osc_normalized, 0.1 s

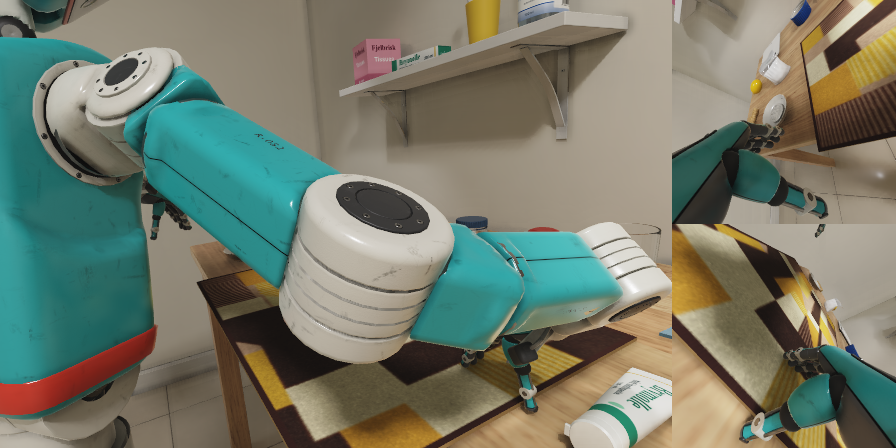R 158 -415 16, 6 6 -100, 70 71 9, 63, tips 10 -8 81, 14 70 82, 3 70 83, -8 70 80, -18 67 68. L 363 151 130, 0 0 -100, -98 18 0, 63, tips 10 7 81, 14 -70 82, 3 -70 83, -8 -70 80, -19 -69 67. Camera -223 -391 265, 92 33 -20, 31 -95 -9

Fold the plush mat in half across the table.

[0.000, 0.000, 0.000, 0.000, 0.000, 0.000, -0.82, -0.003, 0.019, 0.003, 0.000, -0.016, 0.003, 0.000, -0.015, 0.000, 0.000, -0.019, 0.000, 0.001, -0.013, 0.009, 0.000, 0.000, 0.000, 0.000, 0.000, 0.000, -1.00, 0.000, 0.000, 0.000, 0.000, 0.000, 0.000, 0.000, 0.000, 0.000, 0.000, 0.000, 0.000, 0.000, 0.000, 0.000]
